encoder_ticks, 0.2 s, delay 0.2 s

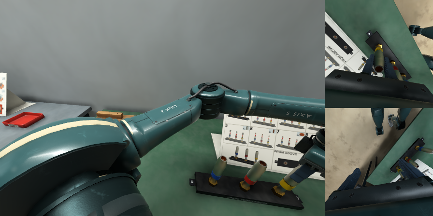R joints 115 48 -68 118 -53 115 -98, 299 -185 341, 0 0 -100, 0 100 0, 110. L joints 95 -1 -89 63 -87 93 -36, 510 -57 146, 2 0 -100, -98 18 -2, 28. Torso joints 376. Base. Head 50 32. Camera 86 69 486, 55 65 -53, 77 -64 0
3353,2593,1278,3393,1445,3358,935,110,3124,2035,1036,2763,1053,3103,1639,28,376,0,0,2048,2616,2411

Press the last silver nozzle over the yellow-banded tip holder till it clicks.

3352,2593,1278,3391,1444,3359,934,110,3115,2033,1030,2759,1050,3097,1636,17,376,0,0,2048,2615,2411
